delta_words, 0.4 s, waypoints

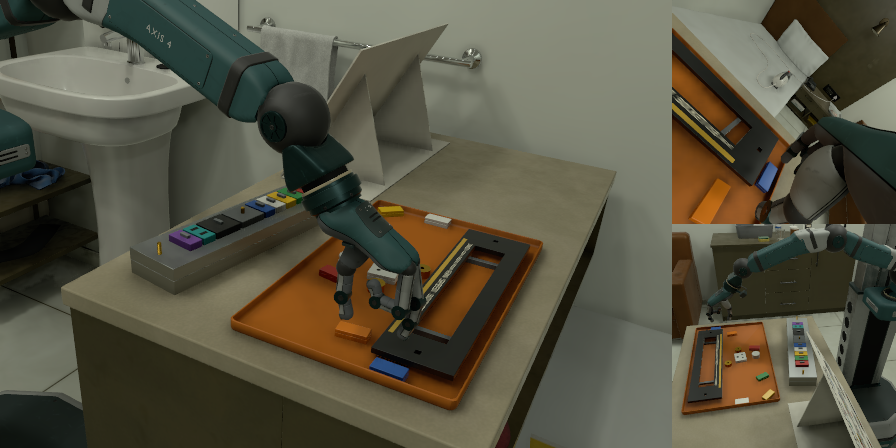R 70 410 629, -3 100 -4, 88 1 -47, 36, tips 15 12 124, 15 82 125, 6 44 74. Base. Camera 475, 3 43 90, 100 -6 0

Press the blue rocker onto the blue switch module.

R right 18 down 11 near 17 tipaway 0 open 1t500499500i499500500 B500500500
